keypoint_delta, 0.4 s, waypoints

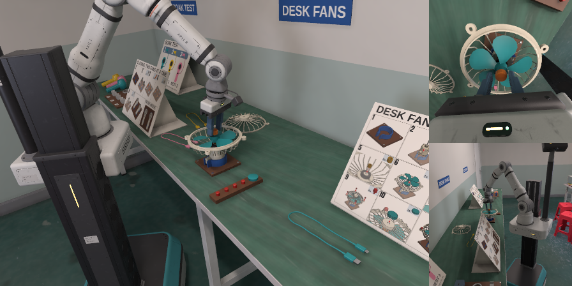R -49 462 985, -16 98 13, -63 0 -78, 36. Base. Camera 603, -5 46 88, 99 11 0

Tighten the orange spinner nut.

R480495516539505469539505469 B500500500
